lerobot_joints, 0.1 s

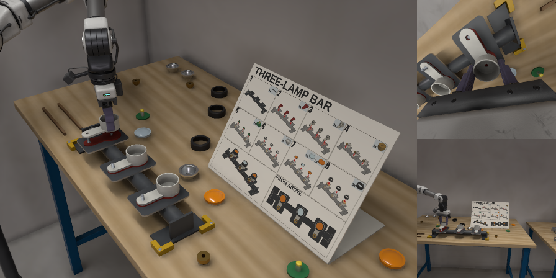R joints -17 105 94 134 81 76 84, 466 -264 104, -1 0 -100, 32 95 0, 51. Torso joints 682. Base. Camera 67 -1261 711, 50 68 -54, 80 -60 -1
{"j1.pos": -17.4, "j2.pos": 105.3, "j3.pos": 94.0, "j4.pos": 133.7, "j5.pos": 81.2, "j6.pos": 76.5, "j7.pos": 83.7, "grip.pos": 46, "t1.pos": 682.4, "forward.pos": 0.0, "left.pos": 0.0, "turn_left.pos": 0.0}

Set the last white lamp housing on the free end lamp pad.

{"j1.pos": -17.4, "j2.pos": 105.1, "j3.pos": 94.3, "j4.pos": 133.7, "j5.pos": 81.5, "j6.pos": 76.3, "j7.pos": 83.7, "grip.pos": 38, "t1.pos": 682.4, "forward.pos": 0.1, "left.pos": -0.2, "turn_left.pos": 0.0}
